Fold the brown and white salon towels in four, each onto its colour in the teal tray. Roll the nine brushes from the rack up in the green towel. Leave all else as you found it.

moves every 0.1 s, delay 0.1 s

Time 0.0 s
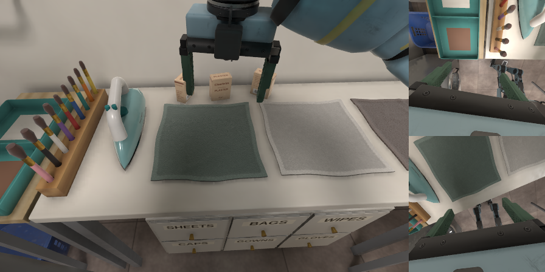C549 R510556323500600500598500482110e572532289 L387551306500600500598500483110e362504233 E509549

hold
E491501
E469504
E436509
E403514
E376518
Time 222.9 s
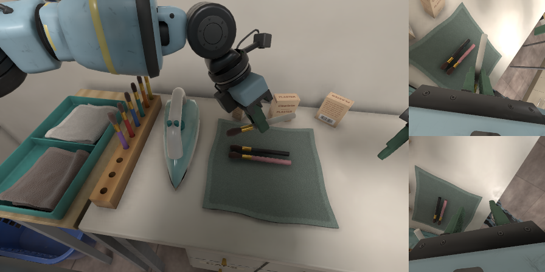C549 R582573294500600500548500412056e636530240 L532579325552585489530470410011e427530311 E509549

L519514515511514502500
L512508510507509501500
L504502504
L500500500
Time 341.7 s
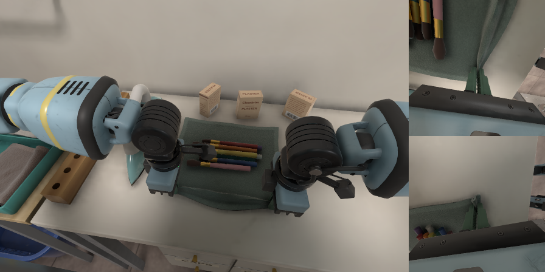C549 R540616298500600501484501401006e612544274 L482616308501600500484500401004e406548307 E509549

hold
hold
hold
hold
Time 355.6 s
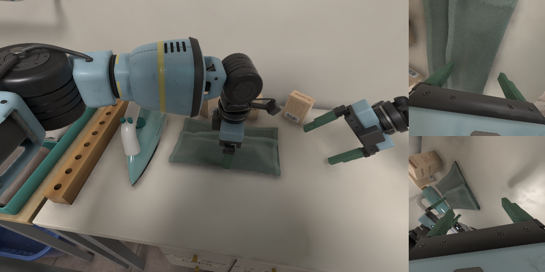C549 R572601330434574511566565464108e631557250 L517609333500600504484504401102e442544312 E509549

R500504500504496503500 L500509500
R499503501504497503500 L500509500
R499503500504497503500 L500509500
R499502500505496503500 L500509500
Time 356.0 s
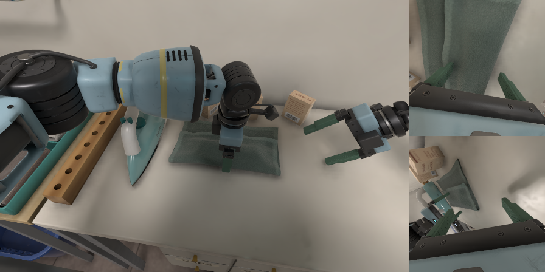C549 R572603330430570512565570471108e631559249 L517612333500600504484504401102e442547312 E509549

R499502500504496504500 L500509500
R499501500504497503500 L500509500
R500501500502498502500 L499508499e500501501
Re501498500
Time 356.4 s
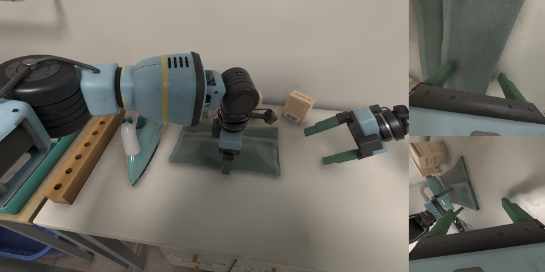C549 R572603330426566513563575479108e631561248 L517615333501600505484505401102e442548312 E509549

hold
hold
R499501500500500500500
hold
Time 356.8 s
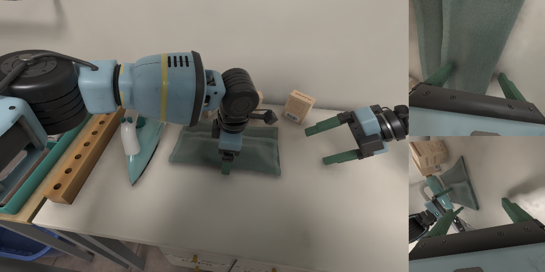C549 R572603330426566512563575479108e632560249 L517615333501600506484506402102e442547312 E509549

L499505500497500500504
L499500500496500501500
L499495499495500501504
L500493500495500501500
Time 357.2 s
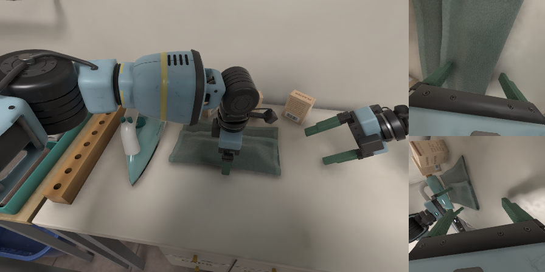C549 R572603330426566512563575480108e632560248 L517614333500600504483504401110e442547312 E509549

L500493502496500501500
R500500500 L501493505494500501500
L501495508493500501500
L502497510492499501500
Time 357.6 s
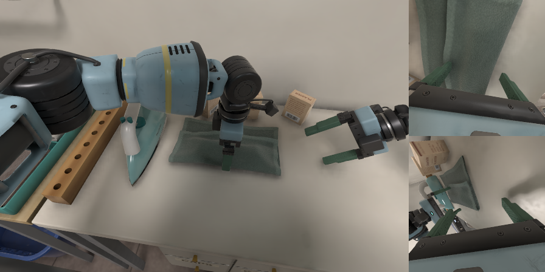C549 R572603330426566512563575480108e632560248 L517611334499600497484496401110e444546312 E509549

L502498509492500501500
L501499505494500501500
L500501502497500501500
R500500500 L500503501498500500500
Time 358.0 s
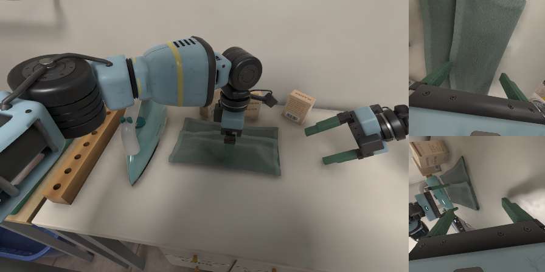C549 R572603330426566512563575480108e632560248 L517610337497599487484486402110e449548311 E509549

L500504500498500500500
L500505500497500500500
L500506500
L500504500499500501500
